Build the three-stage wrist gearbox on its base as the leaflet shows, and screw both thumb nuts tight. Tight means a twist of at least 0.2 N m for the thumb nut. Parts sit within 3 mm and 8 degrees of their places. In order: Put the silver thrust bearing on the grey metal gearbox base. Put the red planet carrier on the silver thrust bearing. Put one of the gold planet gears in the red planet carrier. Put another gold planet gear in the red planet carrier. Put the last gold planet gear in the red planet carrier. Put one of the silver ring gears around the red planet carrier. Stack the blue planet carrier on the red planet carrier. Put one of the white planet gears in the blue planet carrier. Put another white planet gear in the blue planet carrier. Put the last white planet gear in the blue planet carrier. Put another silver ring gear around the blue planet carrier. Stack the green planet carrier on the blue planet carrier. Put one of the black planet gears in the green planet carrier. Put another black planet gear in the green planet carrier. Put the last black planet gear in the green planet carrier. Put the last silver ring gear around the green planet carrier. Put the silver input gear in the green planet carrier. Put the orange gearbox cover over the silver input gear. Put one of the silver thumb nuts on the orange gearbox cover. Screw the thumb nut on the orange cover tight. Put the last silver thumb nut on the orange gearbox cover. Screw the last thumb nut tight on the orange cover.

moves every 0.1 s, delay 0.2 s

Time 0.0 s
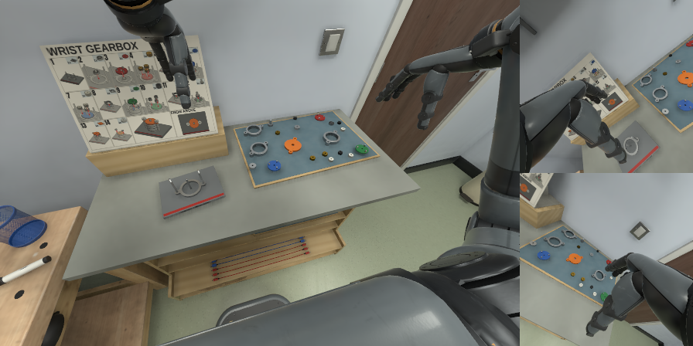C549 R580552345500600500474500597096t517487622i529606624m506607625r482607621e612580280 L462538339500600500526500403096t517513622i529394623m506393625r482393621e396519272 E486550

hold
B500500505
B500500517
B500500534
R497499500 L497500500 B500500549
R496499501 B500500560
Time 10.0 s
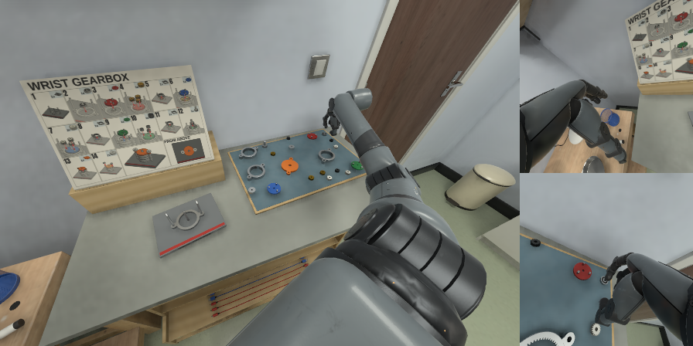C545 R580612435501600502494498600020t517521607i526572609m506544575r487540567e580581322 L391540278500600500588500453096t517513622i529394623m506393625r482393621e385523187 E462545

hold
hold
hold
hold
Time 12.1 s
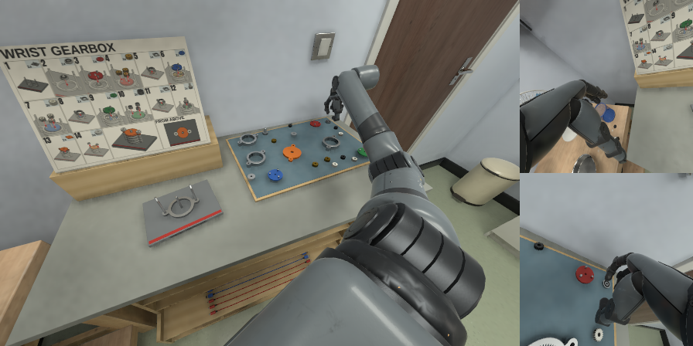C545 R578594436501600503493497600020t517521607i526572609m506544575r487540567e580574325 L390539277500600500589500454096t517513622i529394623m506393625r482393621e386523187 E462545

R502503518500514500500
R503509525500516500500
R504513527500516500500
R504515526500515500500
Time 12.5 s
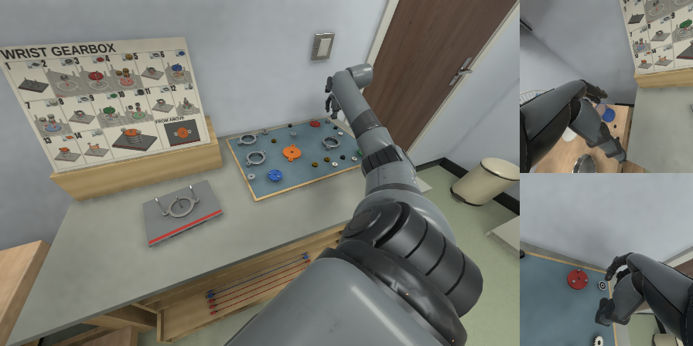C544 R579595442501600503510497600020t517521607i526572609m506544575r487540567e576572329 L390539278500600500589500454096t517513622i529394623m506393625r482393621e385523187 E462545

R502514520501515499500
R501511512501513499500
R501506505501508499500 L500500499
hold
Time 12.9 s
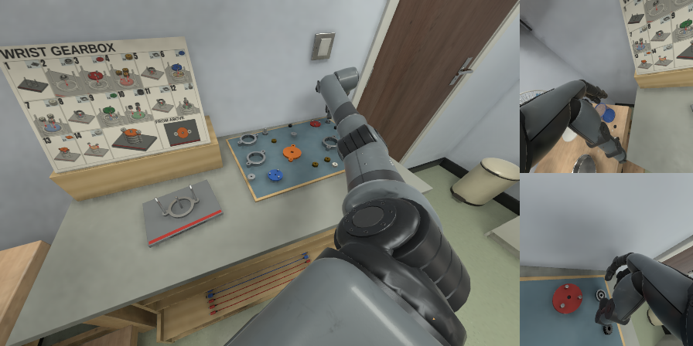C545 R580601451501600502532498595020t517521607i526572609m506544575r487540567e561565338 L390539277500600500589500454096t517513622i529394623m506393625r482393621e386523187 E462545

hold
hold
R504505500
R507511500
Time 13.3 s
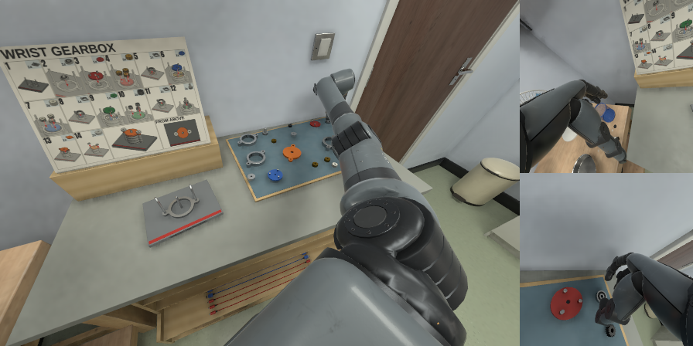C544 R581601452502600503537497593020t517521607i526572609m506544575r487540567e557563339 L390539277500600500589500454096t517513622i529394623m506393625r482393621e385523187 E462545

R507515499
R504516500
R502515500
R500511500
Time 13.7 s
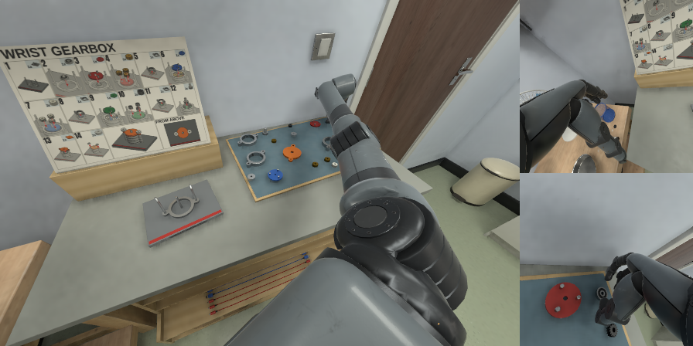C544 R583606452502600503537497593020t517521607i526572609m506544575r487540567e557563339 L390539277500600500589500454096t517513622i529394623m506393625r482393621e386523187 E462545

hold
hold
hold
R500501500
hold
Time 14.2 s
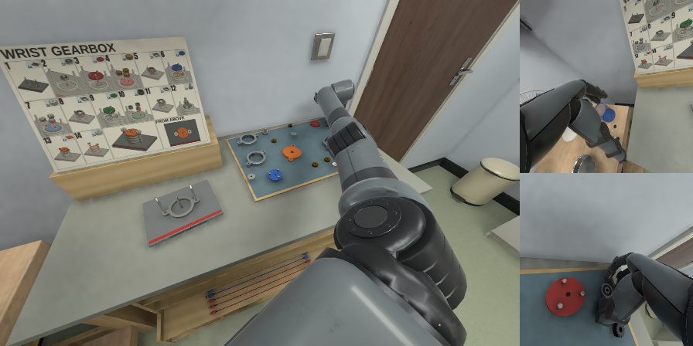C544 R583610452502600503536497593020t517521607i526572609m506544575r487540567e555564340 L390539277500600500589500454096t517513622i529394623m506393625r482393621e386523187 E462545

R501502500
L500500500
R500502500499500500500
hold
hold
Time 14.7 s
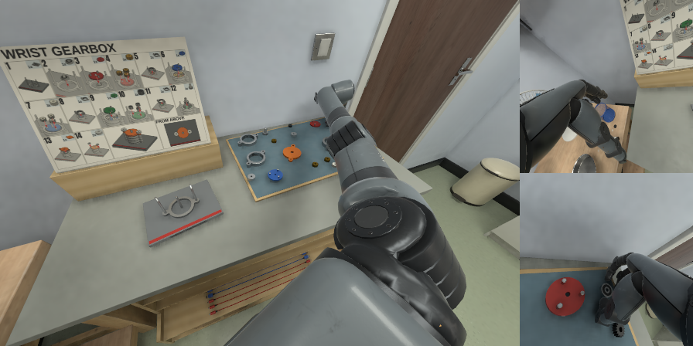C544 R584610452502600503536497593020t517521607i526572609m506544575r487540567e555563340 L390539277500600500589500454096t517513622i529394623m506393625r482393621e386523187 E462545

Rt500502501i500498501
Rt500504501i500495501
R500501500
Rt500504500i500495500
Ri499495500
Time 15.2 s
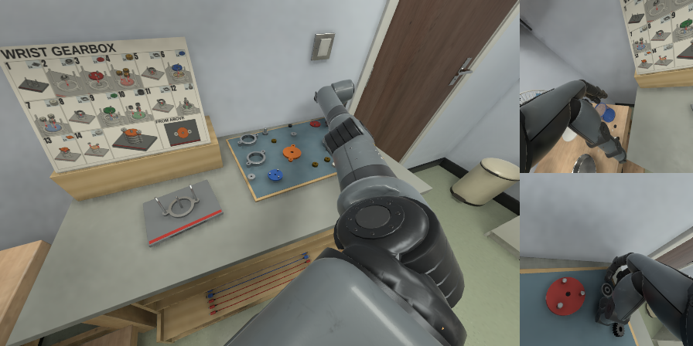C544 R584610452502600502536497593018t517522608i526570609m506544575r487540567e553562341 L390539277500600500589500454096t517513622i529394623m506393625r482393621e386523187 E462545

Rt500502500i499495500
Rt500502500i500495500
Rt500501500i500498499
Rt501507498i500493496m500500497r500500498
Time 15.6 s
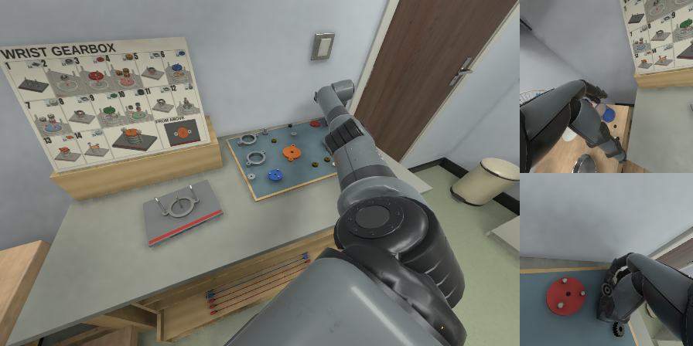C544 R583610452502600502536498593012t517526608i526564609m506544575r487540567e554562341 L390539277500600500589500454096t517513622i529394623m506393625r482393621e386523187 E462545

R501501501t501512495i499488493r500500497
R501496501t502514495i499487493m500500497e501496499 L500495500e500495500
R500488500t502515495i499485493m500500497r500500497e504491498 L500487500e500488500
R501479499i499485492m500500497r500500497e503483499 L501479500e500481501
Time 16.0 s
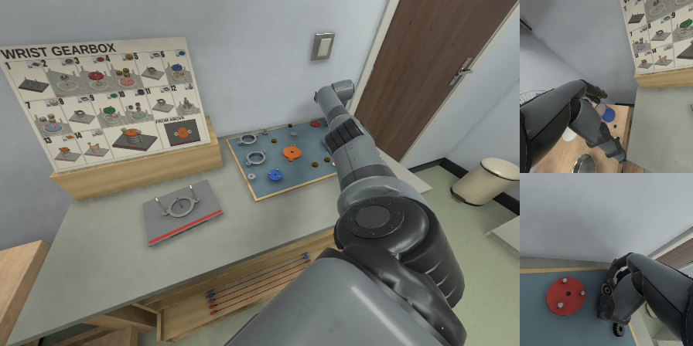C544 R584610452502600502537498593010t517527607i525563609m506544573r487540565e553561341 L390539277500600500589500454096t517513622i529394623m506393625r482393621e386523187 E462545

R500474499t503515494m500500497e503480499 L501475499e500478502
R500476499m500500497r500500497e502481499 L500477499e500479501
R500479500e500480500 L499480500e500480500
R500482501m500500497r500500497e500481500 L500482501e500481500
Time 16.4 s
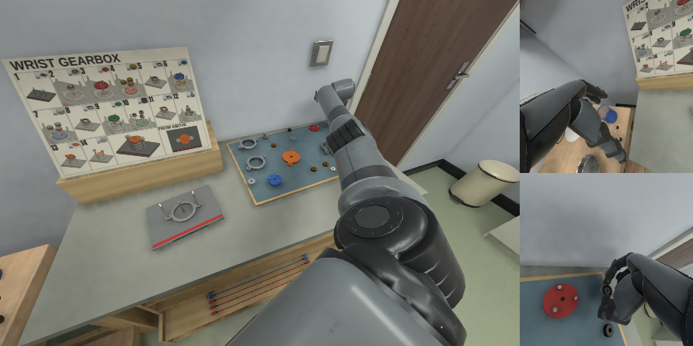C544 R584609452502600502536497593009t516527608i525562609m506544570r487540562e554562340 L390538277500600500589500454096t517513622i529394623m506393625r482393621e385522187 E462545

R500484500e500483500 L500484500e500483500
R500490500m500500497r500501498e497484501 L500490500e499485498
Re497490500 Le500491498
R500499500e499497499
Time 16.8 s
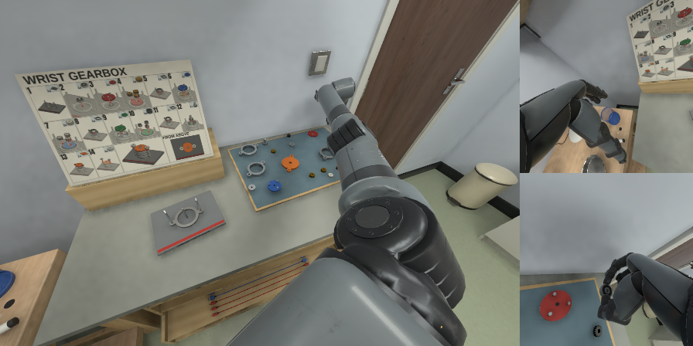C545 R584609452502600502537497593009t516527608i525562609m506544566r487540559e555562340 L390538277500600500589500454096t517513622i529394623m506393625r482393621e386522187 E462545

Rm500501499r500501499e500500499
Re499500499
hold
L500499499
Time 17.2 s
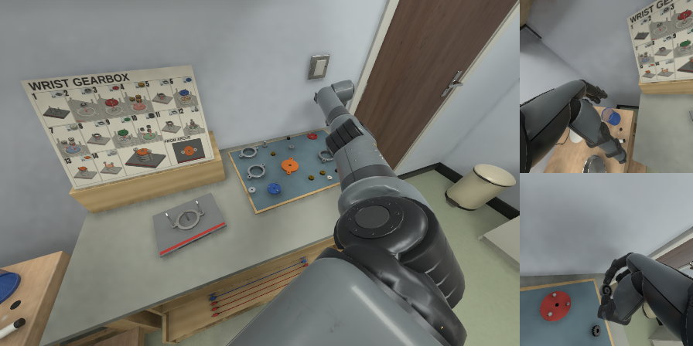C544 R584611452502600502536497593009t516527608i525562609m506544564r487541557e554562340 L390540278500600500589500454096t517513622i529394623m506393625r482393621e386522186 E462545

hold
R495498498500497500500
R490493494500494500500e525525487
R484490488500493500500
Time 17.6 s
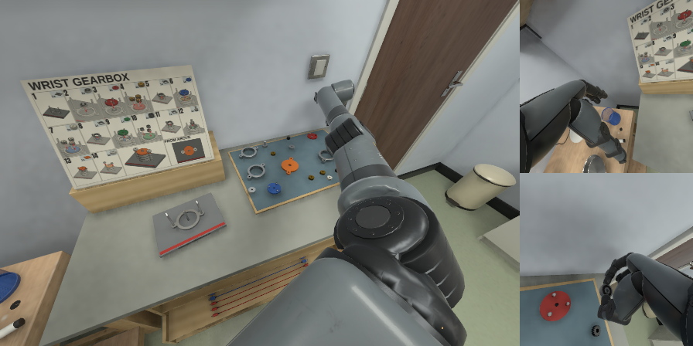C544 R584610452502600502537497593010t516527608i525562609m506545564r487542557e554562341 L390540277500600500589500454096t517513622i529394623m506393625r482393621e386522186 E462545

R474491482500492500500
R466493476500491500500
R460495473500491501500
R457497472499491501500
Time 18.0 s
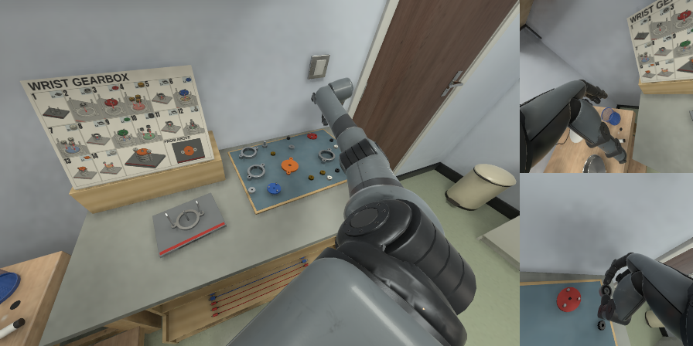C545 R575608447502600503526497596010t516527608i525562609m506545564r487542557e565574333 L390539277500600500589500454096t517513622i529394623m506393625r482393621e385522186 E462545

R457497472499490500500
R457498472499489500500
R457498472499489501500
R457498472499490501500
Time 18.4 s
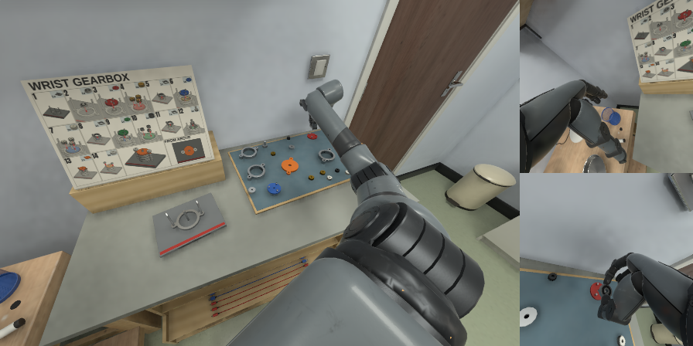C544 R558606436502600503513496599010t516527608i525562609m506545564r487542557e573584325 L390540277500600500589500454096t517513622i529394623m506393625r482393621e386522186 E462545

R457497472499489501500e503508492
R457498471499489501500
R458498470499489500500
R458498470499488500500
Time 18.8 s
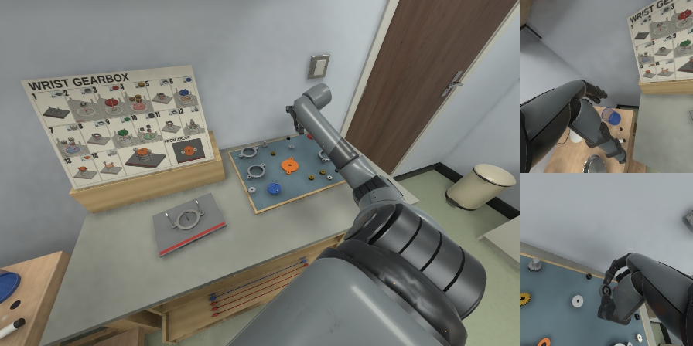C544 R539605423501600504497496600010t516527608i525562609m506545564r487542557e575590320 L390540277500600500589500454096t517513622i529394623m506393625r482393621e386522186 E462545

R459498469499488500500
R459498468498488500500
R460497468499488501500
R461497467499489501500
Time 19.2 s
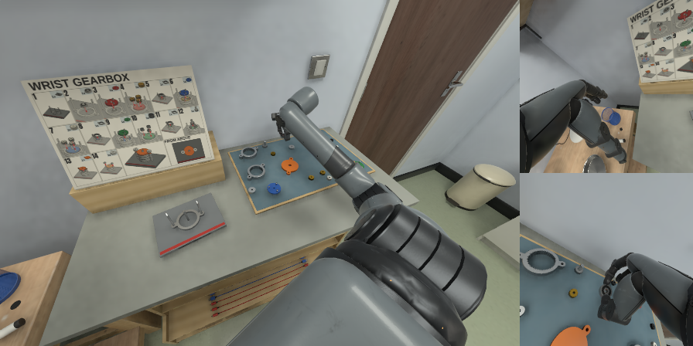C544 R521604410501600504480497598010t516527608i525562609m506545564r487542557e574594317 L390540277500600500589500454096t517513622i529394623m506393625r482393621e386522186 E462545

R462497466499489500500
R463497466499488500500
R463497466500488500500
R464498465500489500500e495502502
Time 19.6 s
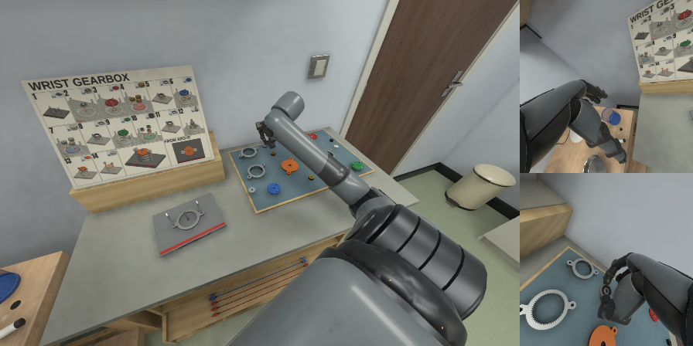C544 R504603395500600503463498593010t516527608i525562609m506545564r487542557e572597316 L390540277500600500589500454096t517513622i529394623m506393625r482393621e386522186 E462545

R465498464499489501500
R465497464499488501500
R465497464499488500500
R466497463499489500500
